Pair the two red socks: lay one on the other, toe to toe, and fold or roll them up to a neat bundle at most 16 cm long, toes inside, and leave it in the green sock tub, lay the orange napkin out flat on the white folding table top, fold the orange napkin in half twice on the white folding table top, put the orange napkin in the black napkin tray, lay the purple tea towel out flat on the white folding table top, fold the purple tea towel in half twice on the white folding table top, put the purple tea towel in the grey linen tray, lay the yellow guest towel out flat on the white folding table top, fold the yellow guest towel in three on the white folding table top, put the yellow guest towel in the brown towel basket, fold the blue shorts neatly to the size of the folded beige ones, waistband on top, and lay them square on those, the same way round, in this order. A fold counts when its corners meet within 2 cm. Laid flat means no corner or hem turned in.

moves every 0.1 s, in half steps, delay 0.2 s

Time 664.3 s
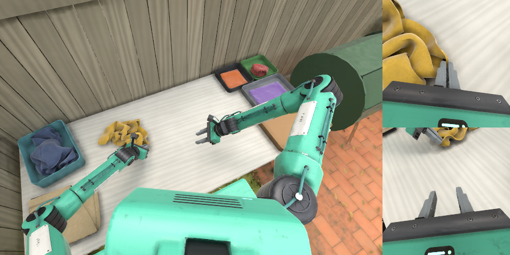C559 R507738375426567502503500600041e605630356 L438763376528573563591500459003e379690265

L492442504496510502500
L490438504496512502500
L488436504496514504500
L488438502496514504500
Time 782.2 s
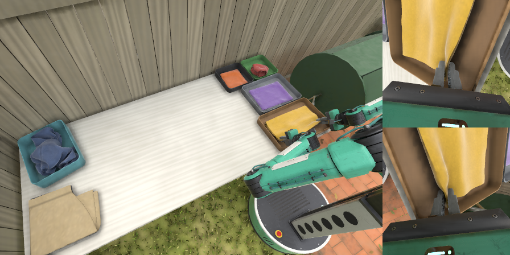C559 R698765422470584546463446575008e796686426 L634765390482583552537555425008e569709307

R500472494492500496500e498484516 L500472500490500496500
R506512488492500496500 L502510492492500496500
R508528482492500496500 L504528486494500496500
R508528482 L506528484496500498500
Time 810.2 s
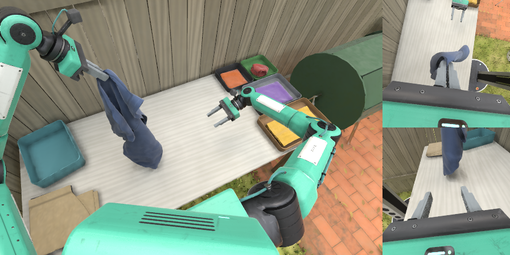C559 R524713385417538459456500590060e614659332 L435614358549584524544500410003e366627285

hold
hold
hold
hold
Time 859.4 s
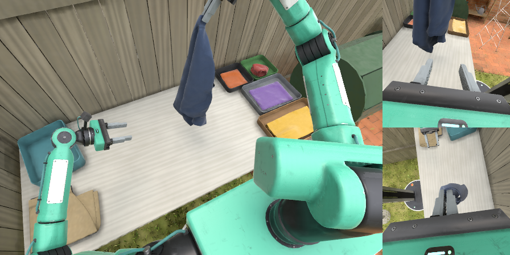C559 R507596402451584476456500590003e600609386 L438678349582541540544500410056e399681237

hold
hold
hold
hold
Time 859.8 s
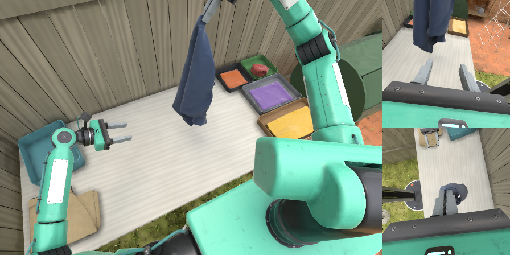C559 R507596402451584476456500590003e600609386 L438678349582541540544500410056e399681237

hold
hold
hold
hold
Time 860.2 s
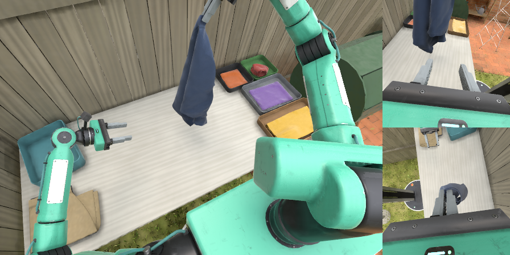C559 R507596402451584476456500590003e600609386 L438678349582541540544500410056e399681237

hold
hold
hold
hold
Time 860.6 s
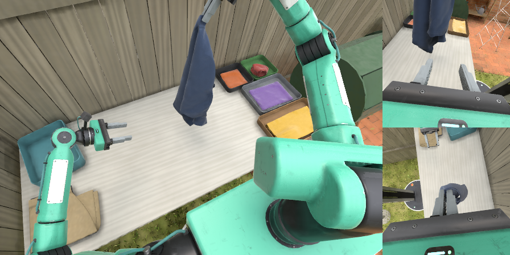C559 R507596402451584476456500590003e600609386 L438678349582541540544500410056e399681237

hold
hold
hold
hold
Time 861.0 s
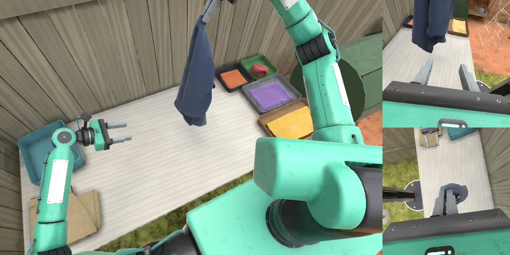C559 R507596402451584476456500590003e600609386 L438678349582541540544500410056e399681237

hold
hold
hold
hold
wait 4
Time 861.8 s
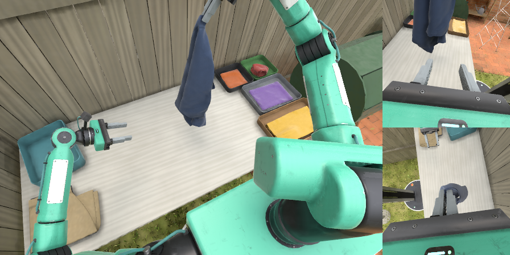C559 R507596402451584476456500590003e600609386 L438678349582541540544500410056e399681237

hold
hold
hold
hold
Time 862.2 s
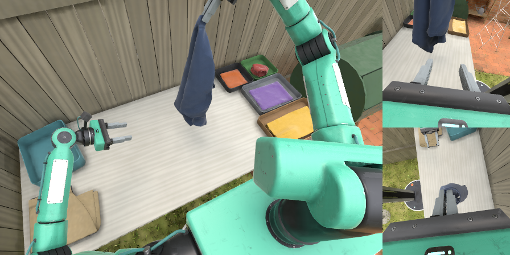C559 R507596402451584476456500590003e600609386 L438678349582541540544500410056e399681237

hold
hold
hold
hold
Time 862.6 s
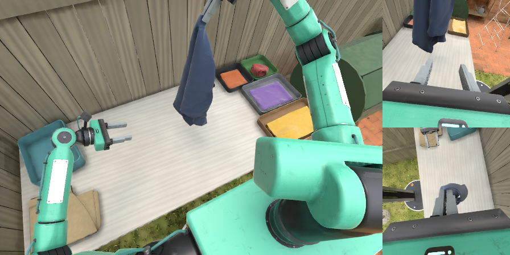C559 R507596402451584476456500590003e600609386 L438678349582541540544500410056e399681237

hold
hold
R500498498502508500500 L516492498500496500500
R500498498502516500500 L528486501500492500500
R500498496500520502500 L534486499500492500500
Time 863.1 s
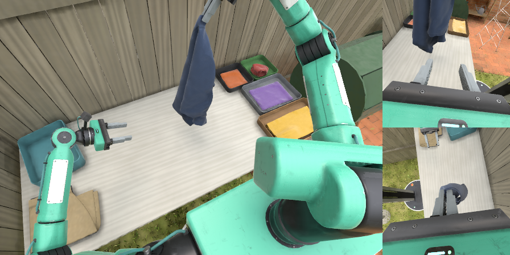C559 R507596402451584476457500590003e600609386 L438678349582541541545500411056e399681237

R502498496500522502500 L536486499500492500500
R500500498500524502500 L540486503500490500500
R500500498500524500500 L540486507502488500500
R498500498500526500500 L542486509502486500500
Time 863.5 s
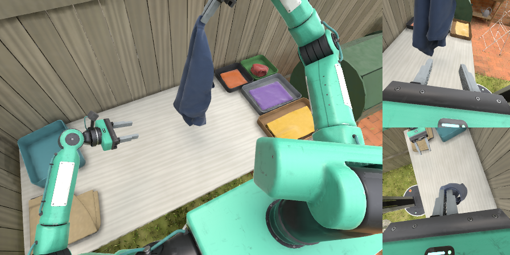C559 R507596402448584484471500596003e603610386 L445675350579541546550500414056e399681236

R498498498500528502500 L544484507500486500500
R500498498500526502500 L546482505500486500500
R500498498500526500500 L546482505500486500500
R500498498500526500500 L546484505500488500500
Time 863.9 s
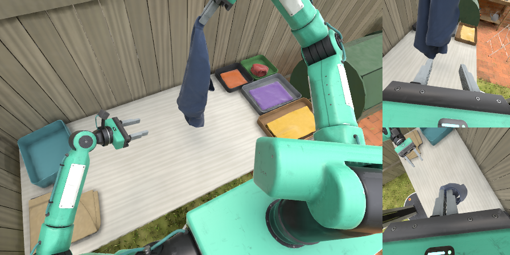C559 R506597402445584494490500600003e605609386 L454673352574541554559500419056e399682235

R500498496502526500500e508488496 L546486505500488500500
R500498498502528500500e508488496 L544484505500488500500e500498516
R500496498500528500500e502490498 L544484505502488500500e500498518
R498498498500526502500e500492498 L540486505502488500500
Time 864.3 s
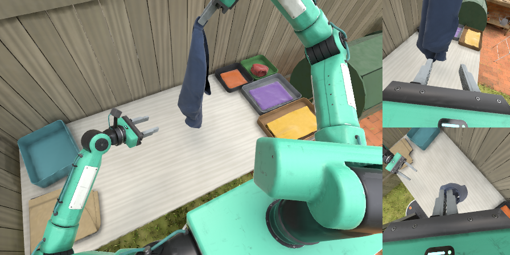C559 R505597402446584505510500600003e607608385 L463670353568541560566500425056e400682237

R498500498500526502500 L538490507500488500500
R498498498500526500500 L536488507498488500500
R498496498502526500500 L536488507498488500500
R496496496502528500500 L536490507500488500500
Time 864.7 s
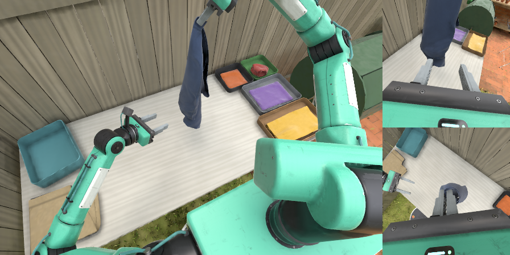C559 R504598402448584516529501596003e608606385 L471667355563541566573500431056e400682241

R498498496500528500500 L538490507500490502500
R498500496500526500500 L536488509500490502500
R498498498500526500500 L536488509500488500500
R498498498502526500500 L536490509500488500500
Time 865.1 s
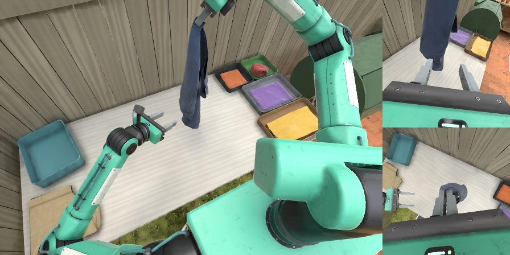C559 R503598402452584526548500588003e607603384 L479665357557541571578500438056e402685248

R498498496502526500500 L536488507500490500500
R500498494500522500500 L534488507500490500500
R500496496500518500500 L534490507500492500500
R500496496500514502500 L534490509500492502500
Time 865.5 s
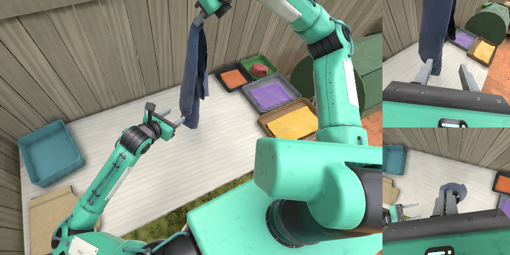C559 R503598402458584535564500577003e605601384 L486663359551542575583500444056e407688256

R500498498502514502500 L534490509500492502500
R500500498502514500500 L536488509500492500500
R500498496500514500500e490488498 L532488509500492500500
R500496496e494490498 L520492504
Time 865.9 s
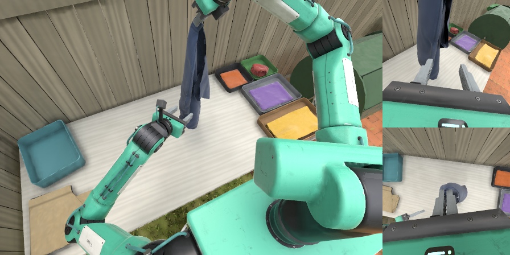C559 R502598402462584539572500570003e604599383 L493662362546542578586500449056e413691265

R500496496
hold
hold
hold
